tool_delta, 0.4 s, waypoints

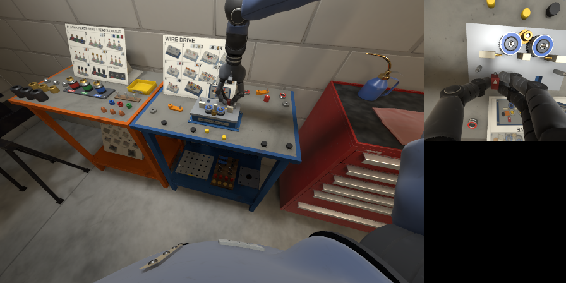R 80 449 628, -2 100 1, -96 -2 26, 11, tips 0 -18 176, 15 16 178, -15 15 178. Base. Camera 535, 0 77 63, 100 0 0

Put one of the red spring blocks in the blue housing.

R500500500500500500512t500493500i500507500m500508500 B500500500
